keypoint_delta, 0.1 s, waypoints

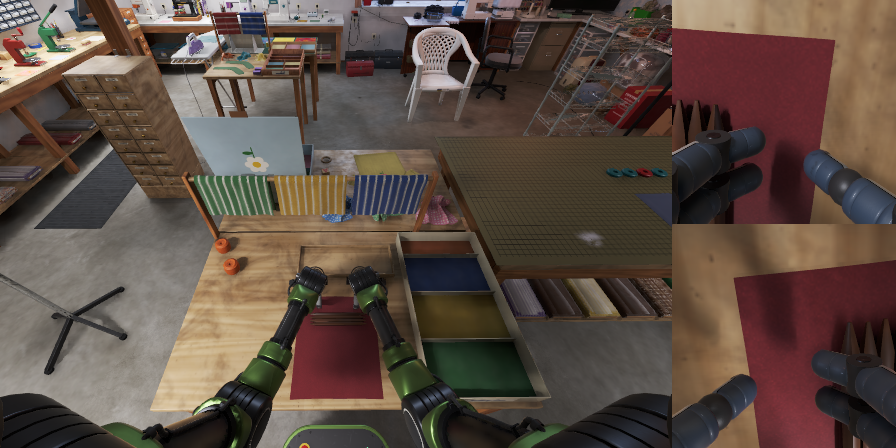R 81 900 446, 0 100 -4, 0 -4 -100, 32, tips 0 -24 146, 12 24 147, -12 25 147. L -70 902 446, 0 100 -4, 0 4 100, 22, tips 0 20 146, 12 -19 147, -12 -19 147. Base. Head 0 48. Camera 941, 0 74 67, 100 0 0

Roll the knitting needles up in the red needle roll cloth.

R498502500500500495500500504t500501500i500499500m500497499 L499501501499499506499499497t500500500i500500501m500499500 B500500500 E499500
